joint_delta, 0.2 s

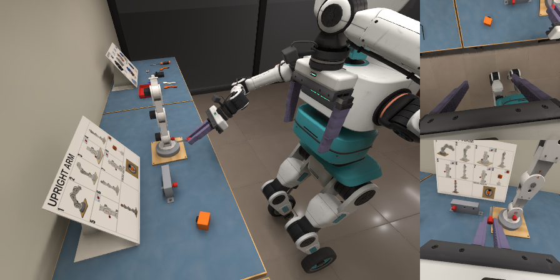R joints 50 40 -59 120 14 -83 65, 585 -174 123, 82 -3 -57, -4 -100 0, 16. L joints 131 43 -90 108 -52 106 -109, 342 171 342, 0 0 -100, 0 -100 0, 128. Torso joints 306. Base. Camera 690 511 654, -21 -76 -62, -96 29 -3

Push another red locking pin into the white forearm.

R509584547543575515475484 L501499500499501501500500 T499 B500500500
